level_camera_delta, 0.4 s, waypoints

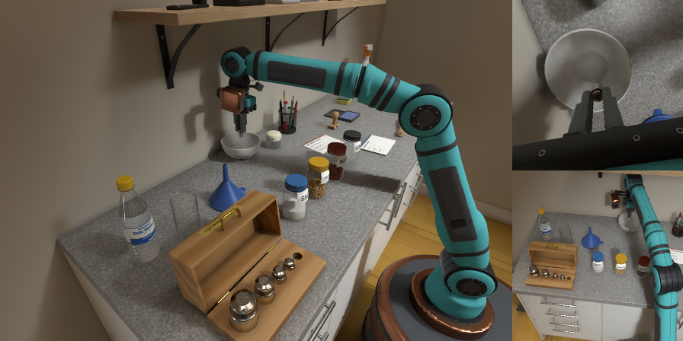R -60 407 926, 0 100 0, 78 0 -63, 15. Camera 530, -1 53 85, 100 1 0

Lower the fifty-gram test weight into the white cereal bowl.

R500562511500500500485
